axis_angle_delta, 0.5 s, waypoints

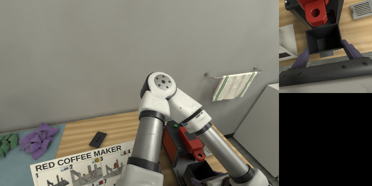R 401 -320 131, 57 1 -82, 2 -100 0, 89. Base. Camera 256 -21 680, 80 -19 -57, -23 -97 0

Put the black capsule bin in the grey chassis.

position: 3.4 0.1 -0.3; rotation: 0.35 0.69 0.64 0.1; gripper: 8.0
base: 0.0 0.0 0.0
